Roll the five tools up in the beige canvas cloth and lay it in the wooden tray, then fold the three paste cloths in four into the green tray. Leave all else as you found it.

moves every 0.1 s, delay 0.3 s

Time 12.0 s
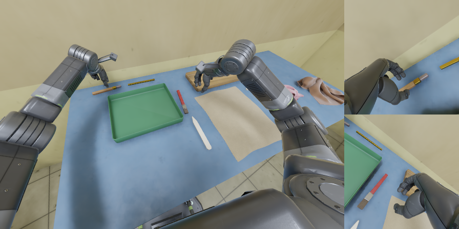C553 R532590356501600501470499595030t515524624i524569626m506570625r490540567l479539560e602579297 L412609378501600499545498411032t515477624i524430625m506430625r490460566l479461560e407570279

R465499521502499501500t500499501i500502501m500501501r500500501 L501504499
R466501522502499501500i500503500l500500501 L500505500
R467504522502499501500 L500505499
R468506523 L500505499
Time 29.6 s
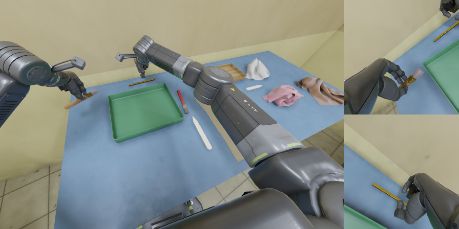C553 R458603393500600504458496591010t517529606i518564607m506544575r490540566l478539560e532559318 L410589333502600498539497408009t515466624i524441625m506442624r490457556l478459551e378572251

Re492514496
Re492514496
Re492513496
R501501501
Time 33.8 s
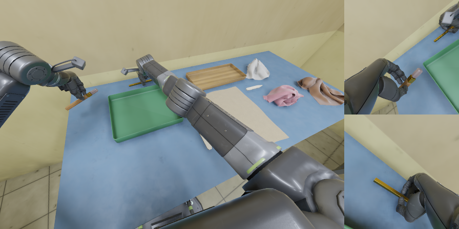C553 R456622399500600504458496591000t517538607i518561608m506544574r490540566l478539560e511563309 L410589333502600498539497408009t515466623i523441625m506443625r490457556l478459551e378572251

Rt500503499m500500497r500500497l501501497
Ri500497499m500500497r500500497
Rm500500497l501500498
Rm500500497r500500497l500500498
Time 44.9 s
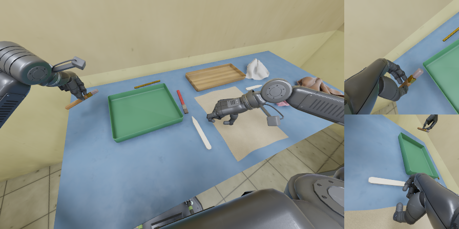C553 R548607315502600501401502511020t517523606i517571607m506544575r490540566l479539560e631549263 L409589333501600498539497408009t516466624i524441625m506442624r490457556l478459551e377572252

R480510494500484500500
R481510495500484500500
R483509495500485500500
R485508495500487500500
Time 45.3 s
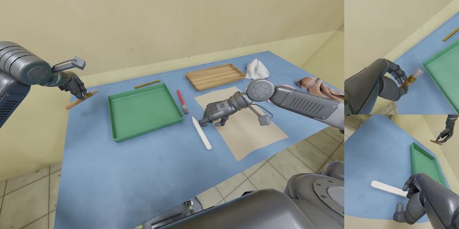C553 R540611312502600502401502488020t517523606i517571607m506544575r490540566l479539560e627555272 L409589333501600498539497408009t516466624i524441625m506442624r490457556l478459551e377572252

R489506496500491500500e492505514
R493503497500494500500e495502509
R496500498
hold
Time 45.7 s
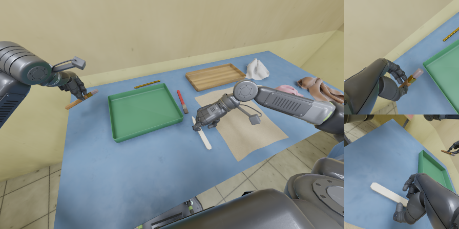C553 R535615311501600502404502471020t517523606i517571607m506544575r490540566l479539560e623560280 L409589333501600498539497408009t516466624i524441625m506442624r490457556l478459551e378572251

hold
hold
R500504500
R501509500
R501512499
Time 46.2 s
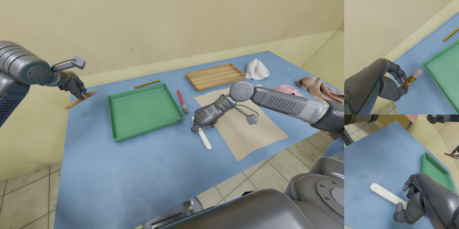C553 R534615310501600502405502468020t517523606i517571607m506544575r490540566l479539560e622560281 L409589333501600498539497408009t516466624i524441625m506442624r490457556l478459551e377572251

R501512499
R501512499
R501511499
R500507499
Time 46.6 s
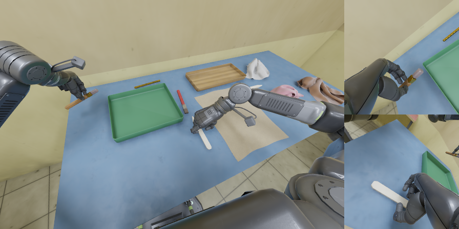C553 R534619310501600502405502468020t517523606i517571607m506544575r490540566l479539560e622561281 L409589333501600498539497408009t516466624i524441625m506442624r490457556l478459551e377572251

R500502499
hold
hold
hold
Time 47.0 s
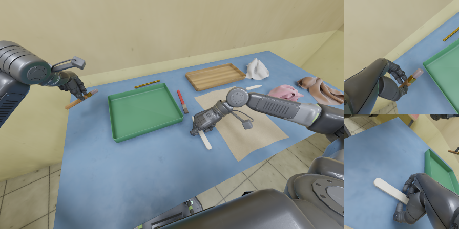C553 R534623310501600502405502468020t517523606i517571607m506544575r490540566l479539560e622562281 L409589333501600498539497408009t516466624i524441625m506442624r490457556l478459551e377572251

Rt500502500i500498500
Rt500504500i500495500
hold
Rt500504500i500495500
Rt501502500i501495500
Rt501502500i501495500
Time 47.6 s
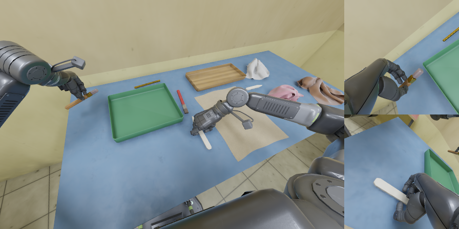C553 R534622310501600502405502468016t517525606i517568607m506544574r490540566l479539560e622562281 L409589333501600498539497408009t516466624i524441625m506442624r490457556l478459551e377572251

Rt501502500i501495500
Rt500503500i500495500
Rt499500500i500499500
Rt500503498i501496497m500500498r500500498l500500498
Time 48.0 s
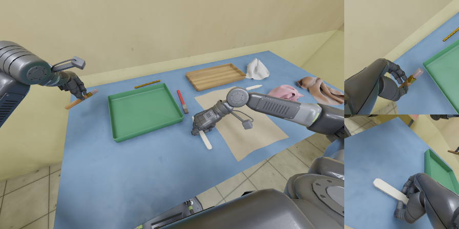C553 R534622310501600502405502468010t518528606i518562608m506544574r490540566l479539560e622562281 L409589333501600498539497408009t516466624i524441625m506442624r490457556l478459551e377572251

Rt500507497i501493496m501500497r500500497
Rt501508497i501492496l501500497
Rt501509497i502490496m500500497r500500497l501501497
Ri502489495m500500497r500500497
Rm500500497l501500498
R500499499m500500497r500500497l500500498
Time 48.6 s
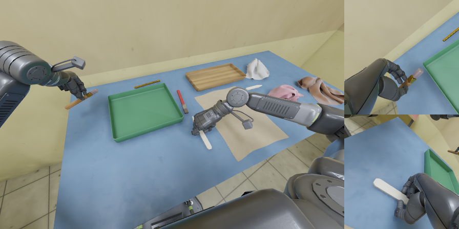C553 R534622310501600502405502468008t517530606i518563608m507544572r490540563l479539558e622562281 L409589333501600498539497408009t516466624i524441625m506442624r490457556l478459551e377572251

R500496500 Lt502483494i497511496m499505498
R500492500m500500497r500501497l500500498
R500490500
R500489498t500509495m500500497r500501498l500501498
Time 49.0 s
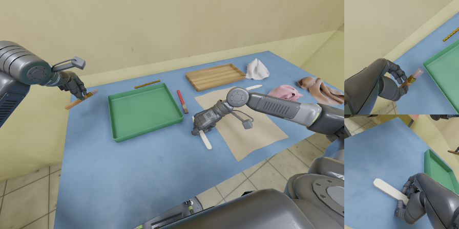C553 R534622310501600502405502468008t518530607i518562608m506544568r490540560l479540554e622562281 L409589333501600498539497408009t516466624i524441625m506442624r490457556l478459551e378572252

R500489498
R500489499
R499489499m500501498r500501499l500501499
R499489498
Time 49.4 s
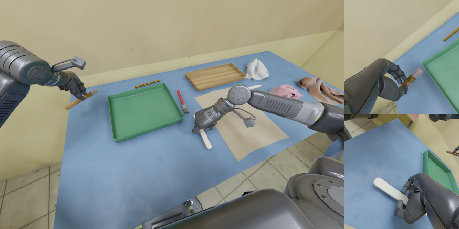C553 R534619310501600502405502469008t518530607i518562608m506544565r490541558l479540552e622561280 L409589333501600498539497408009t515466624i523440625m506442624r490457556l478459551e378572251

R500492498500499500500
Rr499502499
hold
hold
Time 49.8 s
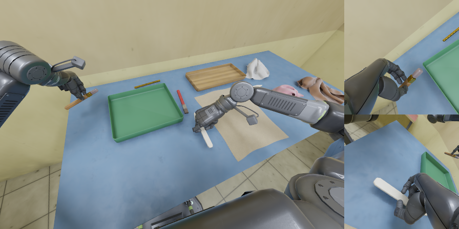C553 R534615310501600502405502468009t518530607i518562608m506545563r490542556l478541551e623560280 L409589333501600498539497408009t515466624i523440625m506442624r490457556l478459551e377572251

hold
hold
R500500499
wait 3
R503498500500503500500
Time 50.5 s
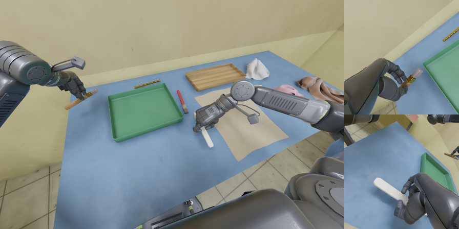C553 R534615310501600502405502468009t518530607i518562608m506545562r490543556l478542551e623560280 L409589333501600498539497408009t515466624i523440625m506442624r490457556l478459551e377572251

R507497500500507500500
R513496501500511500500
R516496502500513500500
R517496504500514500500
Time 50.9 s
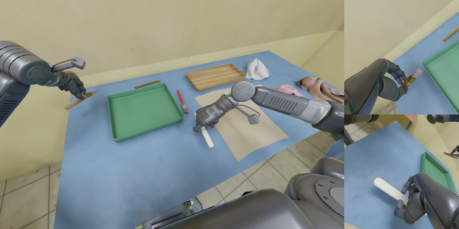C553 R535615310501600502405502470009t518530607i518562608m506545562r490543556l478542551e623560280 L409589333501600498539497408009t515466624i523440625m506442624r490457556l478459551e378572251

R516496504500514500500
R517496504500514500500
R517496503501514500500
R517496502501514500500
